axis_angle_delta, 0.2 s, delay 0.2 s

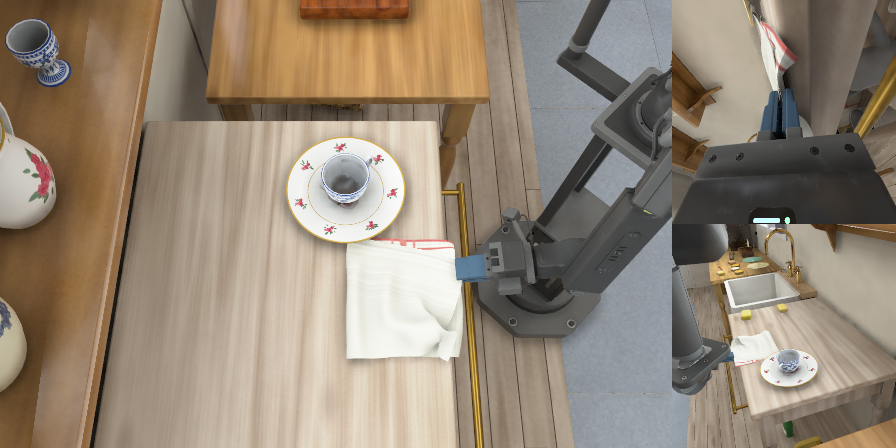R 469 -76 15, 70 -66 -26, -19 18 -97, 3. Camera 862 46 1039, -27 -30 -92, -72 70 -2

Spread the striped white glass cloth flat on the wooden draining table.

position: -0.1 0.1 -0.7; rotation: -0.77 -0.46 -0.45 0.9; gripper: 1.8
